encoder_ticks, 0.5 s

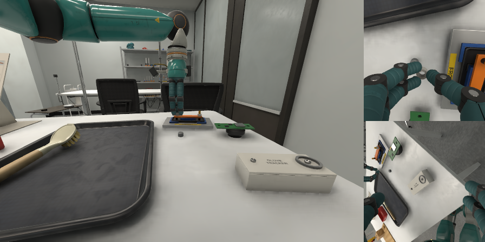R joints 155 116 -119 124 -53 59 -40, 436 -257 960, 23 60 -77, -27 -72 -64, 109, tips 0 -64 145, 12 63 146, -12 62 147. L joints 102 63 -62 90 -89 94 69, 563 209 832, -4 -2 -100, 94 33 -4, 6, tips 0 11 146, 12 -12 147, -12 -12 147. Torso joints 357. Base. Head 22 17. Camera 178 35 923, 88 36 -29, 38 -92 0
3812,3369,695,3456,1446,2714,1587,109,0,-64,145,12,63,146,-12,62,147,3204,2767,1338,3074,1036,3123,2834,6,0,11,146,12,-12,147,-12,-12,147,357,0,0,2048,2303,2243

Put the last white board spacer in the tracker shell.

3812,3369,695,3456,1447,2714,1587,110,0,-64,145,12,63,147,-12,62,147,3237,2711,1327,2858,1013,3133,2678,0,0,8,144,12,-9,146,-12,-9,146,357,0,0,2048,2304,2242
